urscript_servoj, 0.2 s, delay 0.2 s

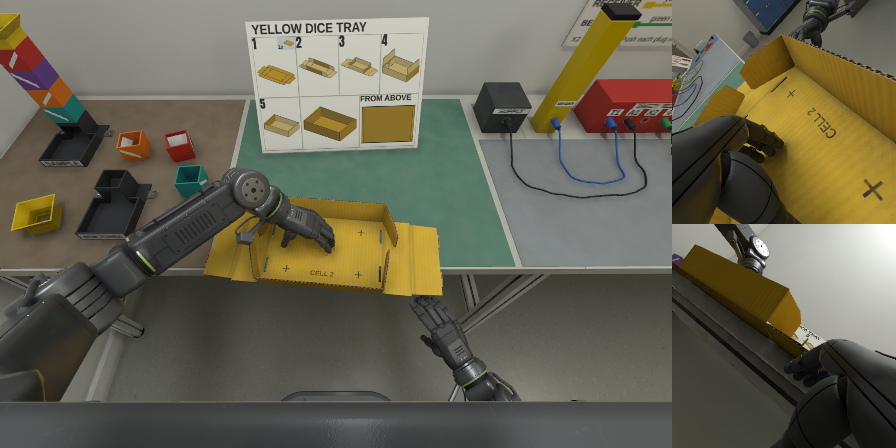R joints -33 13 0 86 -32 46 35, 313 -181 734, 69 39 -61, 53 30 79, 81, tips 13 -10 103, 17 88 105, 3 90 105, -10 90 102, -24 88 86. L joints 37 31 -56 88 78 -66 -59, 454 63 815, 0 0 -100, 10 100 0, 81, tips 12 11 103, 18 -89 104, 4 -90 105, -11 -90 102, -24 -88 86. Torso joints 769. Base. Head 0 57. Camera 121 0 1426, 54 0 -84, 0 -100 0
servoj([-0.5800, 0.2231, 0.0021, 1.5042, -0.5537, 0.8037, 0.6034]) # right
rq_move(0) # right
set_thumb([0.013, -0.010, 0.103]) # right
set_index([0.017, 0.088, 0.105]) # right
set_middle([0.003, 0.090, 0.105]) # right
set_ring([-0.010, 0.090, 0.102]) # right
set_little([-0.024, 0.088, 0.086]) # right
servoj([0.6523, 0.5346, -0.9831, 1.5309, 1.3570, -1.1596, -1.0243]) # left
rq_move(0) # left
set_thumb([0.012, 0.011, 0.103]) # left
set_index([0.018, -0.089, 0.104]) # left
set_middle([0.004, -0.090, 0.105]) # left
set_ring([-0.011, -0.090, 0.102]) # left
set_little([-0.024, -0.088, 0.086]) # left
set_torso([0.769])
set_base([0.000, 0.000, 0.0000])
set_head([-0.0009, 1.0015])

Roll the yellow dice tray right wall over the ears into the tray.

servoj([-0.5347, 0.2361, -0.0099, 1.4805, -0.5548, 0.7803, 0.6193]) # right
set_index([0.017, 0.089, 0.105]) # right
set_little([-0.023, 0.088, 0.085]) # right
servoj([0.6484, 0.5295, -0.9870, 1.5171, 1.3524, -1.1534, -1.0322]) # left
rq_move(2) # left
set_index([0.018, -0.090, 0.104]) # left
set_middle([0.003, -0.089, 0.106]) # left
set_base([0.000, 0.000, -0.0001])
set_head([0.0005, 1.0009])
